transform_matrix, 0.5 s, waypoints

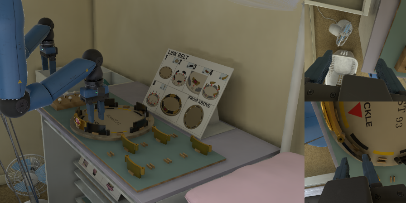R 371 -146 94, 4 0 -100, 100 0 4, 30. L 418 467 123, 0 0 -100, 0 -100 0, 94. Base. Camera -216 -1350 648, 54 77 -34, 82 -57 2
right matrix: -0.003 0.999 0.038 0.371 1.000 0.002 0.004 -0.146 0.004 0.038 -0.999 0.094; gripper: 0.030
left matrix: 1.000 0.000 0.000 0.418 0.000 -1.000 0.000 0.467 0.000 0.000 -1.000 0.123; gripper: 0.094
base: 0.000 0.000 0.000

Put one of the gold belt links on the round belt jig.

right matrix: -0.003 1.000 0.014 0.405 1.000 0.003 -0.004 -0.253 -0.004 0.014 -1.000 0.088
left matrix: 1.000 0.000 0.000 0.417 0.000 -1.000 0.000 0.467 0.000 0.000 -1.000 0.123
